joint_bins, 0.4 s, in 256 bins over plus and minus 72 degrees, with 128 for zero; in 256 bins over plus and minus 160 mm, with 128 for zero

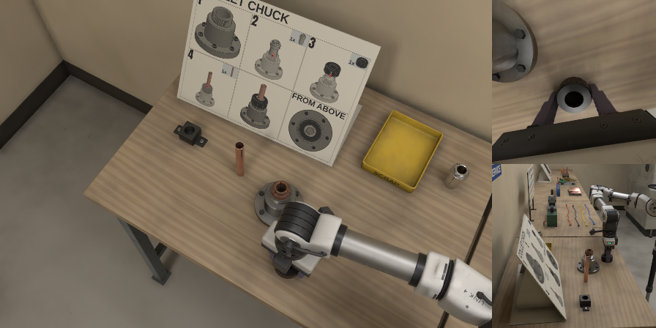R joints 36 94 -93 133 -88 85 -79, 540 177 16, 0 0 -100, -8 -100 0, 58. Torso joints 583. Base. Camera 243 94 1040, 39 24 -89, 52 -86 -1

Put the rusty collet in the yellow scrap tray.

128 128 128 128 128 128 128 172 128 128 128 128
